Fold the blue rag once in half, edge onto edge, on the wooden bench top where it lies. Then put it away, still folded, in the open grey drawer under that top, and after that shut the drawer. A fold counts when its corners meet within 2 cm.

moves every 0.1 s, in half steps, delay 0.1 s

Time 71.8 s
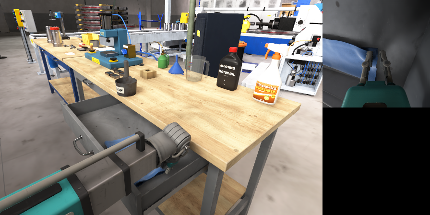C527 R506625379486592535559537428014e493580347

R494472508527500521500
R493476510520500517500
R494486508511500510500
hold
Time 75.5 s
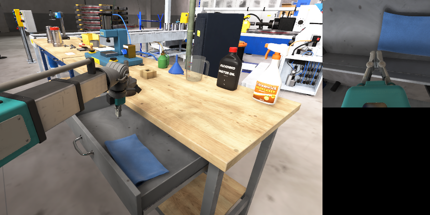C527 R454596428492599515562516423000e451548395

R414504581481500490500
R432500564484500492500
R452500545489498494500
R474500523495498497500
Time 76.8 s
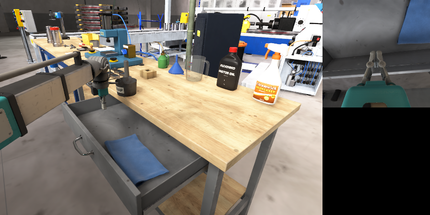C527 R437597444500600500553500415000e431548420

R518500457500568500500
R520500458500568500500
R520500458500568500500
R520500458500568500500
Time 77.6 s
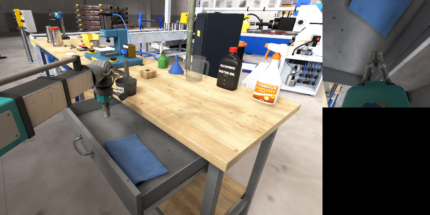C527 R445597426500600500456500410000e438548402

R516500465500554500500
R510500476500538500500
R507500488500520500500
R502500496
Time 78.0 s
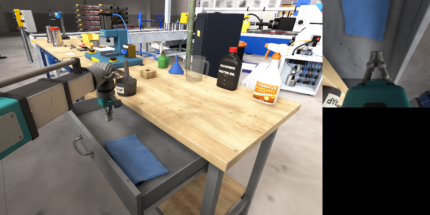C527 R449597419500600500425500434000e441548395

hold
R500500500500500500500
R500500500
R500508500e499508502
R498522499e499522502
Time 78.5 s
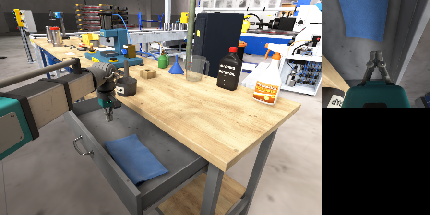C527 R449597418500600500423500437000e441548394

R500536500e499536502
R500548500e499542502
R500558500e499544502
R500558500e499544502
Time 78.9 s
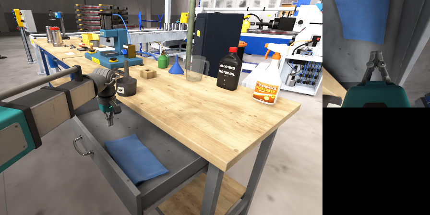C527 R449602418500600500423500437000e441555394

R500558500e499544502
R500556500e499544502
R500558500e499544502
R500556500e499544502
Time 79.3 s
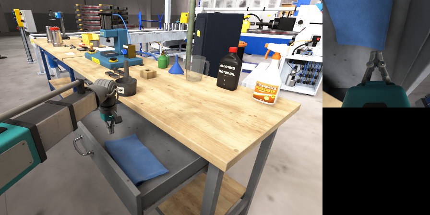C527 R449614418500600500423500437000e441565394

R500556500e499544502
R500550500e499544502
R500538500e499538502
R500520500
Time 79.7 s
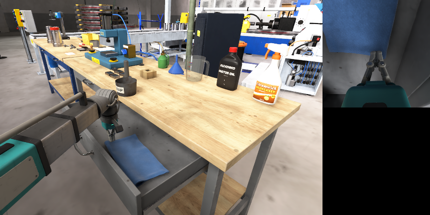C527 R449624418500600500423500437000e441575394

hold
hold
R500498500
hold
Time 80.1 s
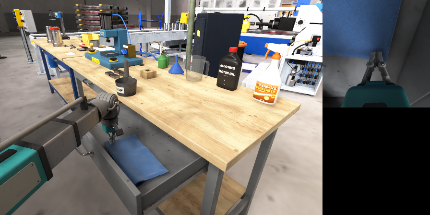C527 R449626418500600500423500437000e441577394

hold
R496498498
R493498496
R489500494
R489500494
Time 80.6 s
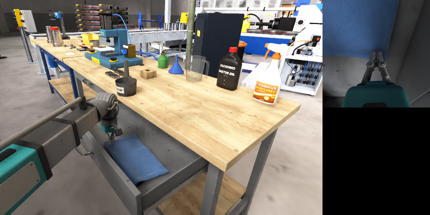C527 R448626418500600500423500437000e440577394

R489500494
R492500494
hold
hold
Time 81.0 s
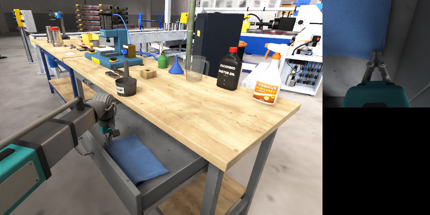C527 R446626416500600500423500437000e438577393

hold
R500500500
R500502500
R500504500
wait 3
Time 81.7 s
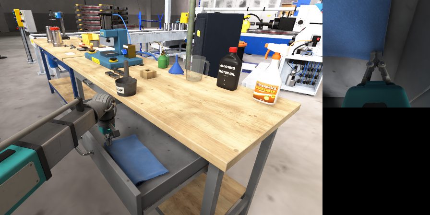C527 R446627416500600500423500437000e438578393

R496500498
R493500496
R491500495
R491500495
R493500496
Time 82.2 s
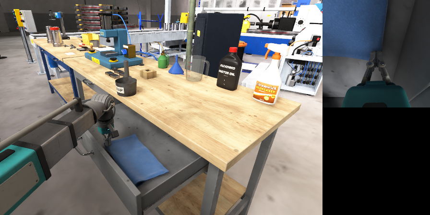C527 R445627416500600500423500437000e437578392

hold
hold
hold
R517498511510500485500
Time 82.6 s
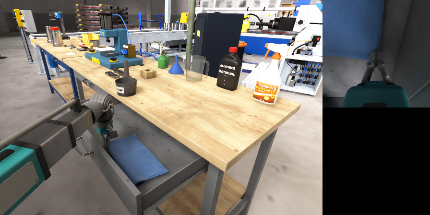C527 R444627415500600500423500437000e436578391

R535494523522500471528
R555488538529494463500
R570482548527484462500
R561486543511462470500
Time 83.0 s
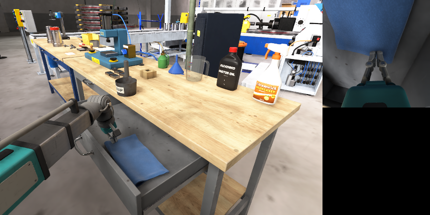C527 R453625421520597516427526436004e435578390

R540494528493442478500
R528498519483432482500
R524500515480430483500
R520498513481432485500
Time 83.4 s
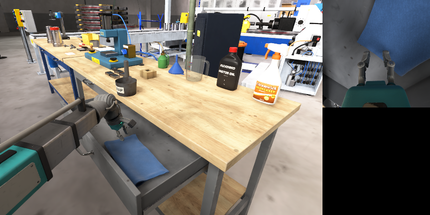C527 R461624427527594521465530411028e440578393

R519498512481432485500
R518500514482432483500
R518500514482430483500
R522500514480430483500
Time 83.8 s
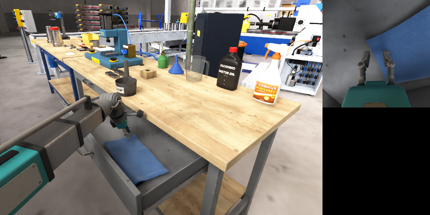C527 R465624430527594522517517403028e443578396

R524500515482434483500
R521500516484446487500
R518500514489460492500
R511500508494478494500
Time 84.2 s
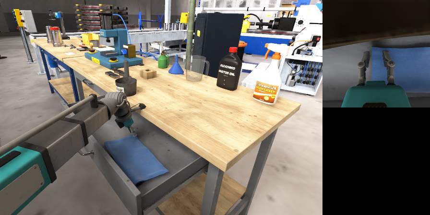C527 R470624433527594521559502419028e448578399

hold
hold
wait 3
R500502500
hold
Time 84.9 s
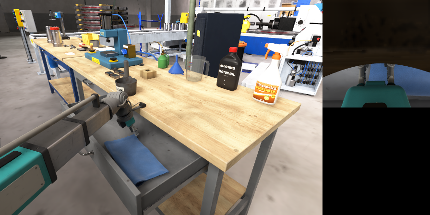C527 R471624434527594521563500423028e449578400

R500504500
R500506500
R500508500
R500508500
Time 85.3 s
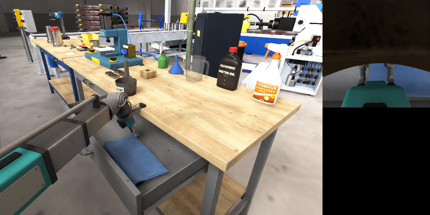C527 R471625434527594521563500423028e449579400

R500508500
R500510500
R500510500
R500510500
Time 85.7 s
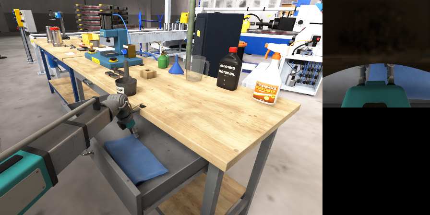C527 R471627434527594521563500423028e449581400

R500508500
R500508500
R500508500
R500508500
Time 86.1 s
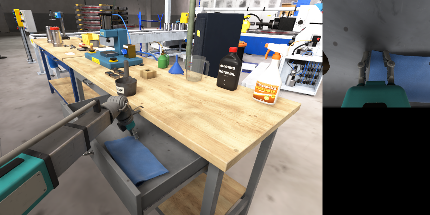C527 R471629434527594521563500423028e449583400

R500500500e500498500
R499498502
hold
hold
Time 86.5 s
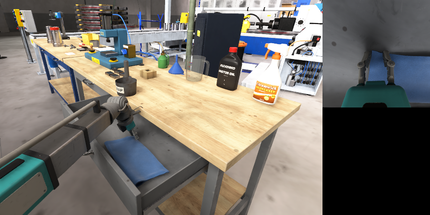C527 R471629434527594521563499423028e449583400

hold
R505500498502500501490
R509500496501500503490
R510500494501500503490
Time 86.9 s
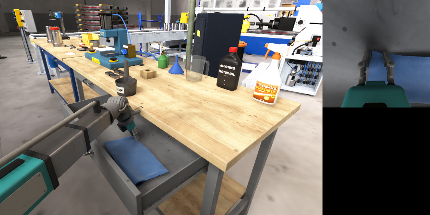C527 R472629433527594522563500423025e449583400

R509500496502500501490
R506500497500500500491
R506500497500500500493
hold
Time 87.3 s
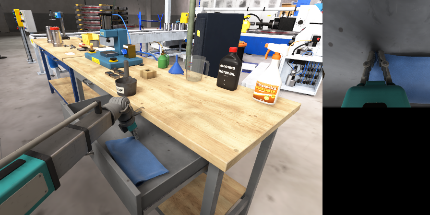C527 R473629432526594522563500423007e451583399

R503500499502500501495
hold
hold
hold
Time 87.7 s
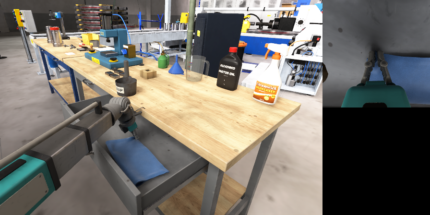C527 R473629432526594522563501423004e451583398

hold
hold
R499500502488504489500
R497498501477506479500
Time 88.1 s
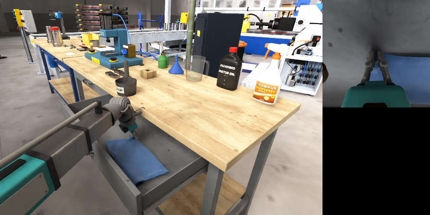C527 R473629432527594521563499423004e451583398

R497494501472506476500
R498486499470506475500
R497474494459496467500
R493462487442484460500
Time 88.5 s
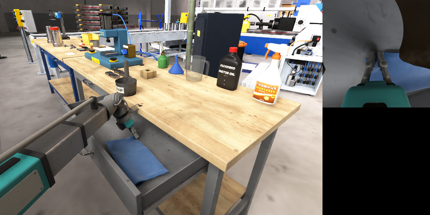C527 R473627432545590500558471424003e444583407

R491450479424468464500
R488438471410456473500
R486432463412456478500
R483434459422460481500
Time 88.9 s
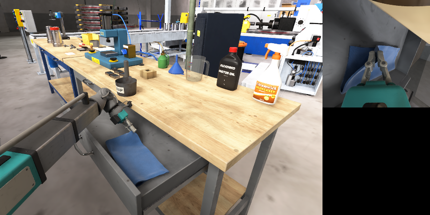C527 R471616426568567470560426470003e433583417

R476446456435468486500
R471458456447476493500
R470482466470484502500
R475508480493494510500
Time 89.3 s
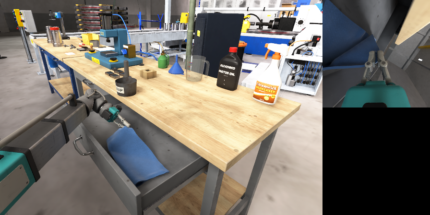C527 R465606418580546461555419518003e422583413

R484528496503500520500
R495540513505506530500
R506546523509512534500
R510548528517520532500
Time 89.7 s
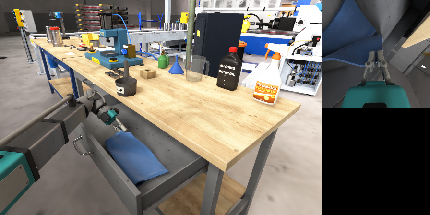C527 R462612418571559461568428515003e422583411

R514548530533534527500
R514546530547548518500
R515536528554556506500
R516528526557556494500
